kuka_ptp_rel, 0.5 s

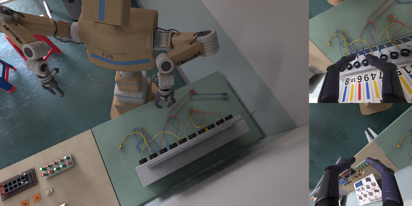R joints -28 141 49 123 -67 27 90, 361 -305 1167, 20 -3 -98, 25 97 2, 25, tips 0 -21 146, 0 21 147. L joints 147 39 -123 121 -74 27 90, 364 299 1172, 20 6 -98, -26 97 0, 24, tips 0 21 146, 0 -20 146. Torso joints 576. Base. Camera 707 275 2144, -34 -3 -94, -11 99 1

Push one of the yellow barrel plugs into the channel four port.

R: PTP_REL {A1 -0.06, A2 0.05, A3 -0.02, A4 -0.10, A5 0.02, A6 0.00, A7 -0.05}
R: GRIP(24.5)
L: PTP_REL {A1 -0.05, A2 -0.03, A3 -0.03, A4 -0.10, A5 0.01, A6 -0.02, A7 -0.08}
L: GRIP(24.5)
SET_base({forward -12.6, left -5.1, turn_left -6.75})
